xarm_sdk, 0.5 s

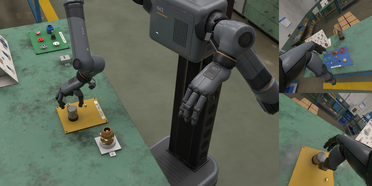R 516 -188 89, 0 0 -100, 77 -64 0, 56, tips 16 10 124, 27 83 125, 6 83 125, -13 40 67. L 452 405 430, 0 0 -100, -100 0 0, 96, tips 17 13 122, 29 -106 123, 6 -107 125, -18 -107 121. Base. Camera 1122 857 1106, -54 -56 -63, -73 68 2
right.set_servo_cartesian([515.6, -187.5, 88.5, 180.0, -0.1, 50.1])
right.set_gripper_position(495)
right.move_thumb(16.4, 10.3, 123.9)
right.move_index(26.8, 82.9, 124.7)
right.move_middle(5.6, 82.6, 124.9)
right.move_ring(-13.1, 40.3, 66.8)
left.set_servo_cartesian([451.7, 404.7, 430.1, 180.0, 0.0, -90.0])
left.set_gripper_position(850)
left.move_thumb(16.8, 12.6, 122.0)
left.move_index(29.1, -106.0, 123.5)
left.move_middle(5.6, -106.9, 124.6)
left.move_ring(-18.0, -107.0, 121.0)
base.move(0.0, 0.0, 0.0)

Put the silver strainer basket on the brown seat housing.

right.set_servo_cartesian([516.7, -187.1, 54.1, 180.0, -0.2, 50.1])
right.set_gripper_position(473)
right.move_thumb(16.4, 11.6, 123.9)
right.move_index(26.7, 81.9, 124.7)
right.move_middle(5.6, 82.3, 123.9)
right.move_ring(-13.1, 39.8, 67.2)
left.set_servo_cartesian([452.0, 404.6, 430.1, 180.0, 0.0, -90.0])
